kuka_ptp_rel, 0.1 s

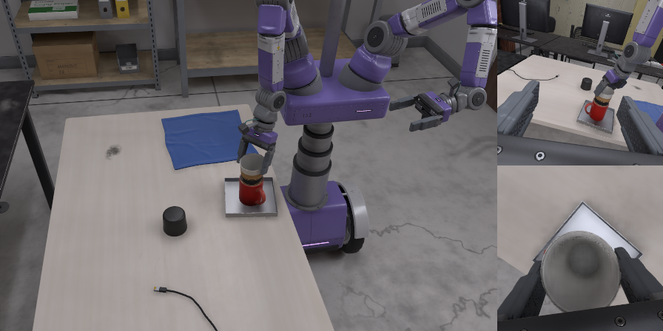R joints 2 29 -28 143 -146 20 -15, 319 -343 158, 24 -25 -94, -72 -69 0, 80. L joints 17 31 -2 121 69 73 27, 410 70 369, 14 -99 -10, -99 -14 1, 94. Torso joints 255. Camera 1356 -605 1084, -73 18 -66, 20 98 5

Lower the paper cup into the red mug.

R: GRIP(94.0)
